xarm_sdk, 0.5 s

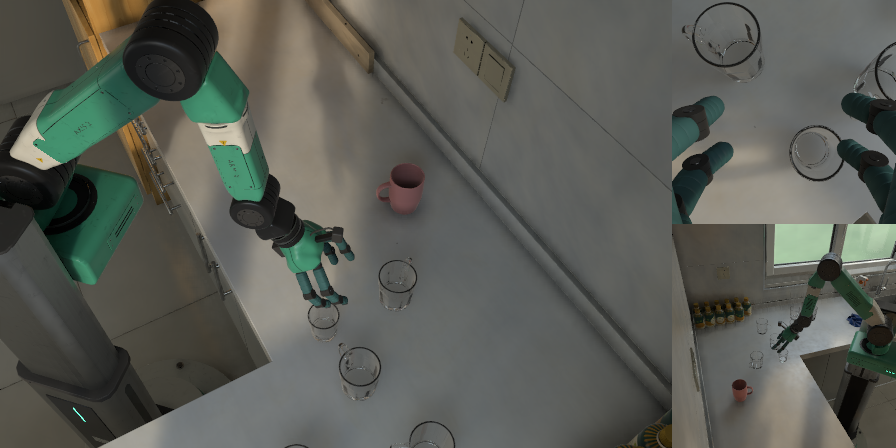R 126 -493 154, 8 -52 -85, -99 -14 0, 78, tips 18 -48 147, 18 47 147, -18 47 147, -18 -46 147. Camera -488 -673 1203, 57 17 -81, 28 -96 0
arm.set_servo_cartesian([126.5, -493.2, 153.7, -179.7, -32.0, -82.2])
arm.set_gripper_position(527)
arm.move_thumb(18.4, -47.5, 147.0)
arm.move_index(18.4, 46.6, 146.7)
arm.move_middle(-18.4, 47.1, 146.6)
arm.move_ring(-18.4, -46.5, 146.6)

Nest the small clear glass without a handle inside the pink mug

arm.set_servo_cartesian([86.5, -478.4, 112.6, -180.0, -30.7, -86.5])
arm.set_gripper_position(538)
arm.move_thumb(18.4, -48.5, 147.0)
arm.move_index(18.4, 47.6, 146.7)
arm.move_middle(-18.4, 48.1, 146.6)
arm.move_ring(-18.4, -48.5, 146.6)
